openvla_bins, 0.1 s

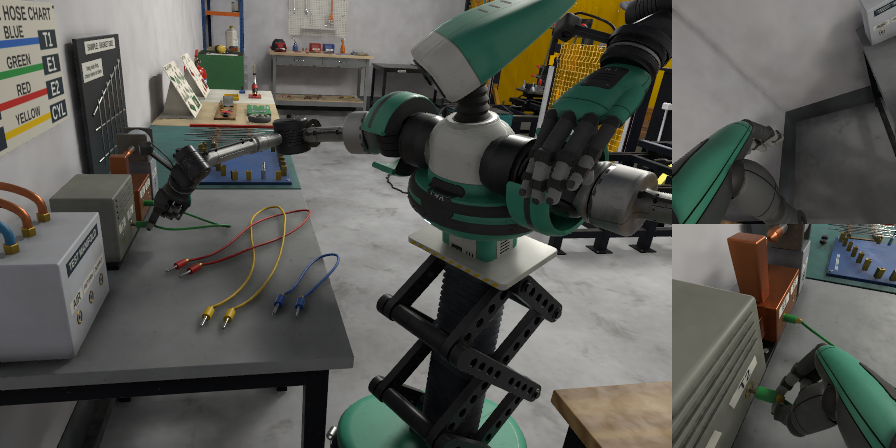R -444 -1 1190, -54 83 12, -17 -25 95, 0, tips 14 35 124, 17 56 125, 7 45 63, -10 42 57, -22 41 51. L 263 -49 579, -6 93 38, 81 -18 56, 96, tips 15 12 123, 21 -106 124, 4 -106 125, -13 -107 122, -28 -104 102. Base. Camera 520, 5 -93 -38

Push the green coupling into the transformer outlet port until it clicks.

128 128 128 128 128 128 0 128 128 128 128 128 128 128 128 128 128 128 128 128 128 128 128 128 128 128 128 128 255 128 128 128 128 128 128 128 128 128 128 128 128 128 128 128 128 128 128
